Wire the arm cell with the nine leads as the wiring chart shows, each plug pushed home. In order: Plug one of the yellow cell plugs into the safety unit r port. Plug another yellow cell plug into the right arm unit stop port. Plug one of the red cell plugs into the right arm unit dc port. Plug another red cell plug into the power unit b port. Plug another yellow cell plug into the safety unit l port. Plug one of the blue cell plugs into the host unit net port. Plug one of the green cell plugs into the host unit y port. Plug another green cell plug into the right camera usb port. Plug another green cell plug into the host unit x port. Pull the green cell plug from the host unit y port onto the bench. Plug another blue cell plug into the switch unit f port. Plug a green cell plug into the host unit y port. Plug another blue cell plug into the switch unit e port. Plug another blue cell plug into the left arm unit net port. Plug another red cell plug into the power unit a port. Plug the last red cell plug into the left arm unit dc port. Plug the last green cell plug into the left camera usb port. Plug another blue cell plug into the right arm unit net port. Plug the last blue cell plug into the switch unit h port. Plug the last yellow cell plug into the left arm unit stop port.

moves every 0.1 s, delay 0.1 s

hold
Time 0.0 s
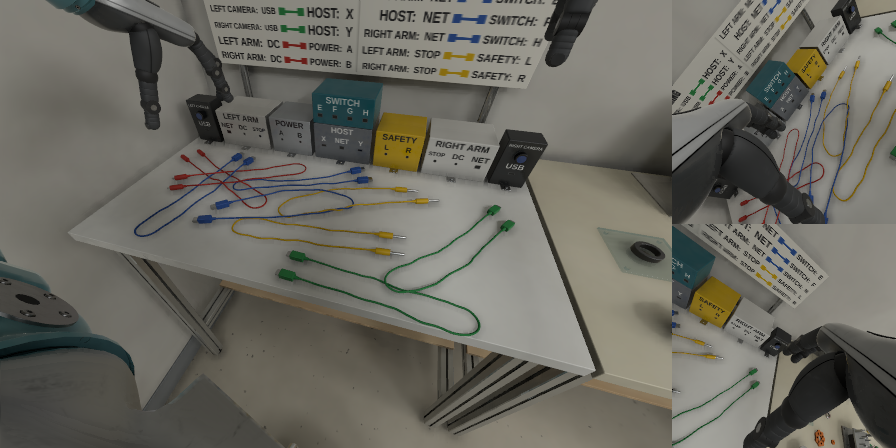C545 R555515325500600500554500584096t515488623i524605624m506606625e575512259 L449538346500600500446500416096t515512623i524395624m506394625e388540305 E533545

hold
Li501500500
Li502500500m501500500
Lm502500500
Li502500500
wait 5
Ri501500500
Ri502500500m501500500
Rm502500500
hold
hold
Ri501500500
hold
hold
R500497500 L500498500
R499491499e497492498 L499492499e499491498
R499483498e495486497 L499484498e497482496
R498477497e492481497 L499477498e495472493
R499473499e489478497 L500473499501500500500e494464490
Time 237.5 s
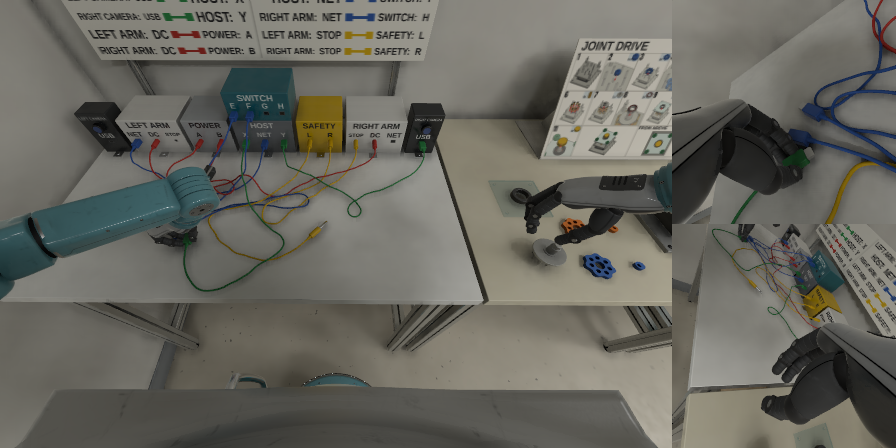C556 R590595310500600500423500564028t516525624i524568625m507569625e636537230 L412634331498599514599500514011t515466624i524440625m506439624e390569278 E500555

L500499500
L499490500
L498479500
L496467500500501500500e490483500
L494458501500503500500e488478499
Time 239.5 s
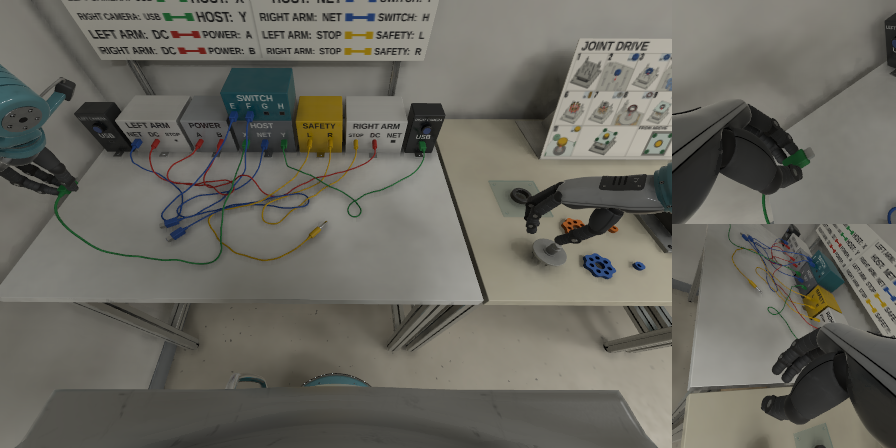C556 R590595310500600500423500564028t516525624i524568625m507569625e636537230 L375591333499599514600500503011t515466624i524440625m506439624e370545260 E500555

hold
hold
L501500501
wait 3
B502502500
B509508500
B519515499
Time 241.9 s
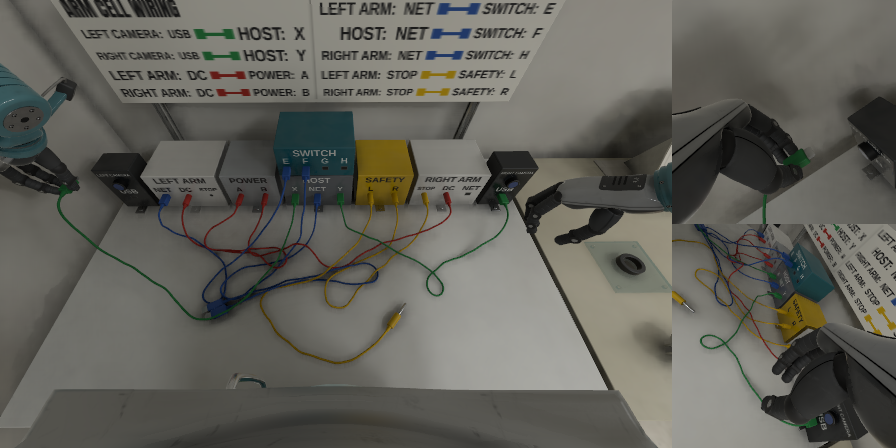C556 R590595310500600500423500564028t516525624i524568625m507569625e636537230 L375591333499599514600500503011t515466624i524440626m507439625e371545260 E500555

hold
hold
hold
hold
L500509501
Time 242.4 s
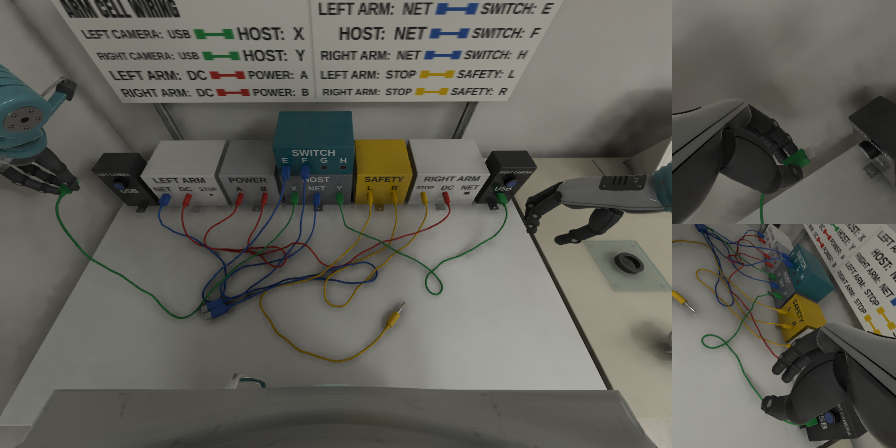C556 R590595310500600500423500564028t516525624i524568625m507569625e636537230 L375591333499599514600500503011t515466624i524440626m507439625e370545261 E500555

L499519503
L499529504
L498535504
L499541503
L499545504
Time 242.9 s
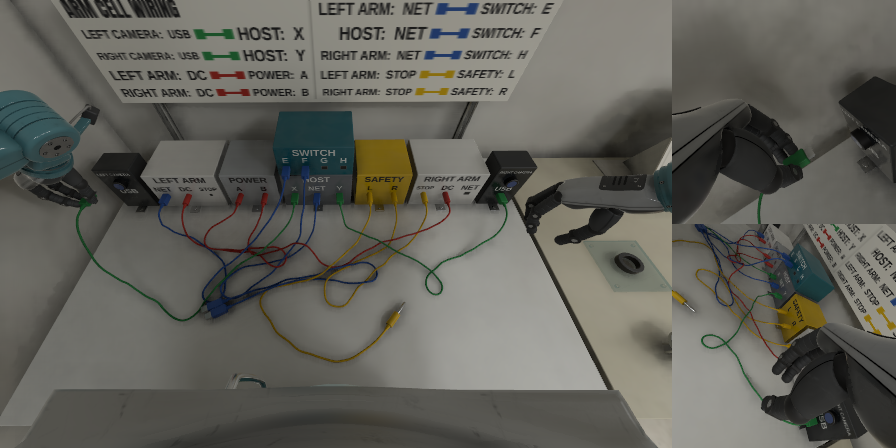C556 R590595310500600500423500564028t516525624i524568625m507569625e636537230 L374605335499599514600500503011t515466624i524440626m507439625e371549262 E500555

L499543504500500500500
L499537503
L499528503
L500520503
L500511502
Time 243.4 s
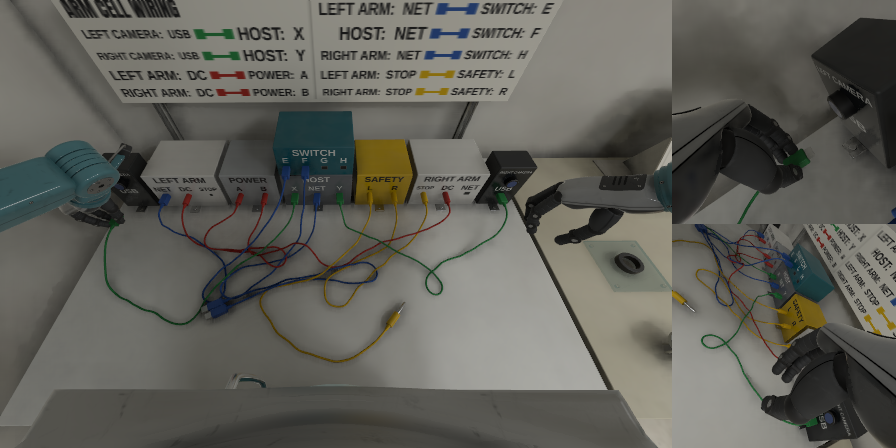C556 R590595310500600500423500564028t516525624i524568625m507569625e636537230 L374624337499599514600500503011t515466624i524440626m507439625e375556265 E500555

Le500498501
hold
hold
L500500508
L500500517
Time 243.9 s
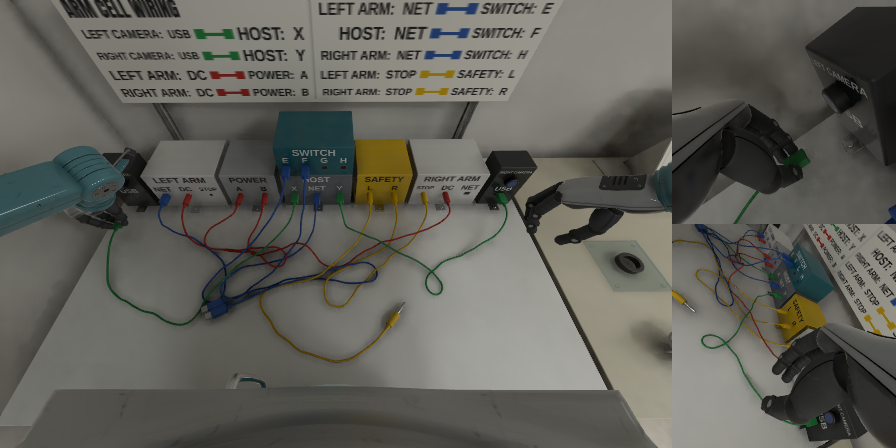C556 R590595310500600500423500564028t516525624i524568625m507569625e636537230 L374626337499599514600500503011t515466624i524440626m507439625e375557265 E500555

L500499521
L500499520501500500500
L500500516
L500500511
L499500506
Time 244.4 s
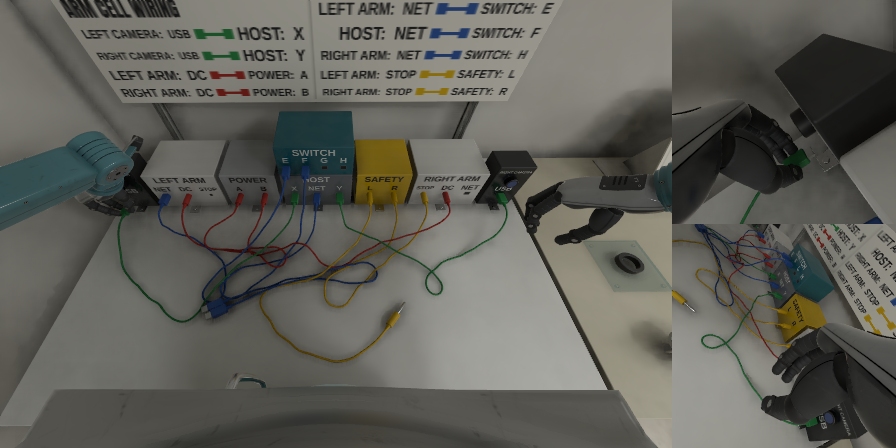C556 R590595310500600500423500564028t516525624i524568625m507569625e636537230 L374626347500599514600500503011t515466624i524440626m507439625e380559272 E500555

hold
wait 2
L500500500
L500500501
L500500504497500500500
L500499508495499500500
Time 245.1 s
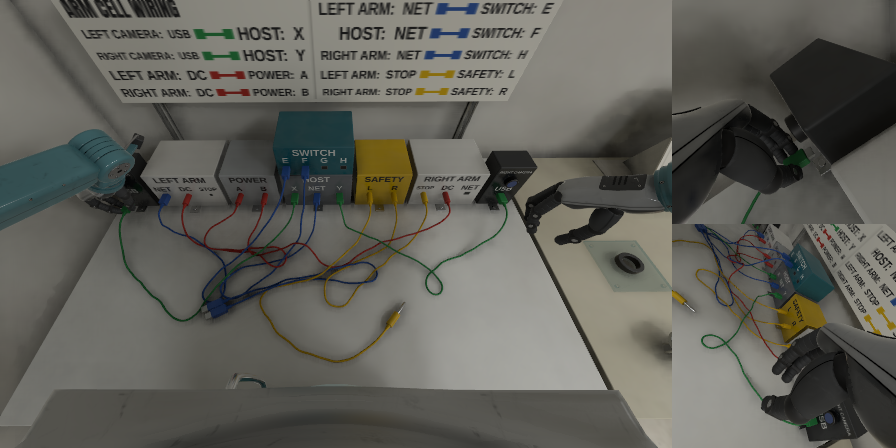C556 R590595310500600500423500564028t516525624i524568625m507569625e636537230 L373626348499599514600500503011t515466624i524440626m507439625e381559273 E500555

L501500508
L500500507
L500500506500500501500
L500499506
L500500506
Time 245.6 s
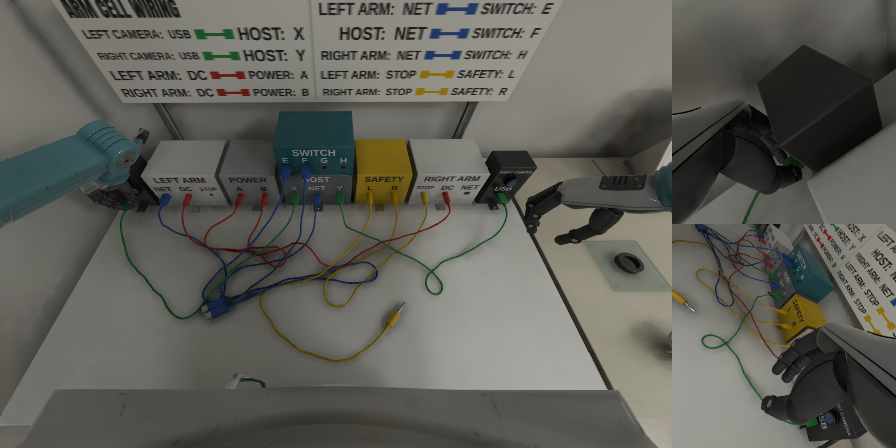C556 R590595310500600500423500564028t516525624i524568625m507569625e636537231 L374626351499600510600501504011t514466624i523441626m507439625e385560278 E500555

hold
hold
hold
Lt508476491
hold
